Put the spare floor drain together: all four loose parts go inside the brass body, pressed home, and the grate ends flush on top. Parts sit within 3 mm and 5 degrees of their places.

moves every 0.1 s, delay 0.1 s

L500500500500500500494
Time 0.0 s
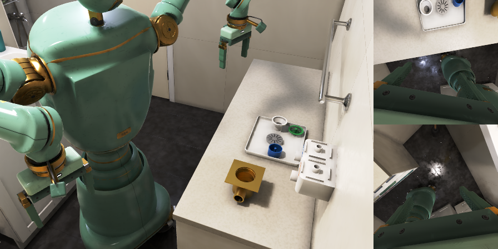C539 R437639353496600497428495430110e365566371 L542631500501600502426502433110e516562568

L502503496500499500500
L507508490500498500487
L513515482500497500500
L518521474500495500485
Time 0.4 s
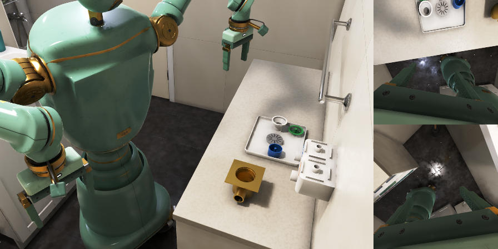C539 R437639353496600497428495430110e365566371 L545635496501600503428503431091e521562563

L521525468499494500500
L523526465499494500485
L523527465499494499500
L523528466499494499486
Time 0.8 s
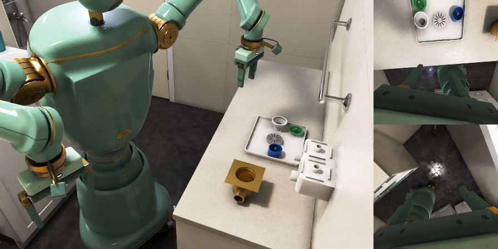C539 R437639353496600497428495430110e365566371 L554646482500600503434503425061e535563546

L523528467499494499500
L524527466499493499485
L524527465499493499500e521518461
L523527465499494499486e521526466
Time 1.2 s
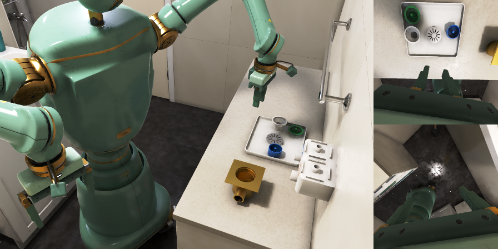C539 R437639353496600497428495430110e365566371 L564658467500600504442503418032e544567527

L523528466498494499500e520531470
R499499501 L523528467498494499494e517532469
L521529471499494499500e513531470
L516530477499496499500
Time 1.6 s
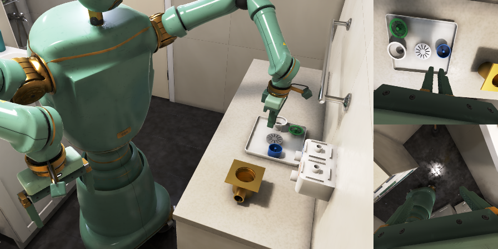C539 R436639354496600497428495430110e365566371 L574671453500600503450503414012e551581513

L511527484499498499500
L506522490
L503514495
L501506498
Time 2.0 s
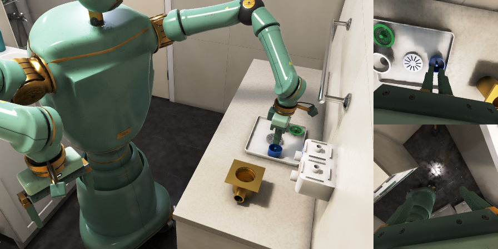C539 R436639353496600497428495430110e365566371 L577681448500600503451503413012e553587506

hold
hold
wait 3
L500498501
hold
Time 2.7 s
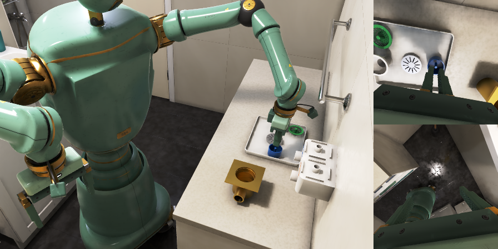C539 R436639353496600497428495430110e365566371 L577681448501600503451503413012e553587506

hold
L499501500
L499507500
L499514500
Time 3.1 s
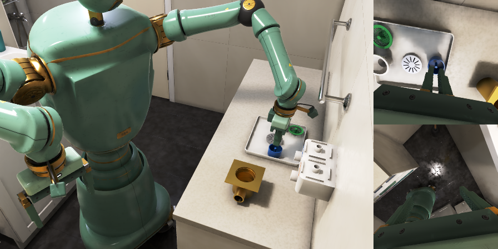C539 R436639353496600497428495430110e365566371 L577681448501600503451503413012e553587506

L499516499
L500514499
L500512500
L500511500
